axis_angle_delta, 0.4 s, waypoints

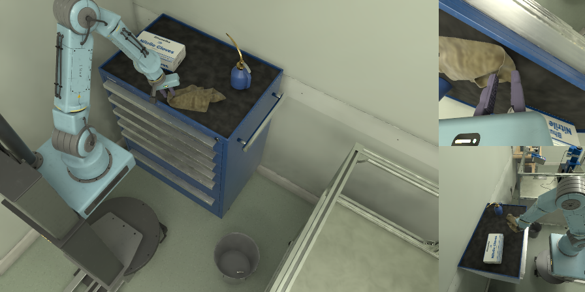R 451 -67 998, 18 -19 -97, -59 76 -26, 24. Base. Camera -229 -741 2095, 46 27 -85, 55 -84 2

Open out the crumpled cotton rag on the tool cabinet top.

position: -1.2 1.4 8.4; rotation: 0.23 0.40 -0.89 26.3
